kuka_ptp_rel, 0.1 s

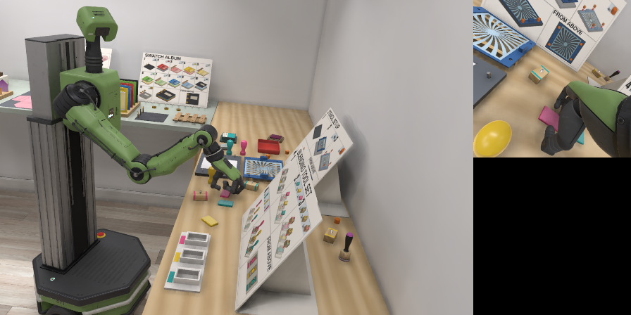R joints 47 -2 85 -101 -4, 651 -136 5, -11 -2 -99, 99 9 -11, 24, tips 16 20 106, 17 74 107, 6 44 75, -10 40 66. Torso joints 527. Base. Camera 971 -1359 675, -21 90 -39, 96 27 10

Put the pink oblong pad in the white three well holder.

PTP_REL {A1 -0.19, A2 0.00, A3 0.00, A4 0.19, A5 0.00}
GRIP(24.5)
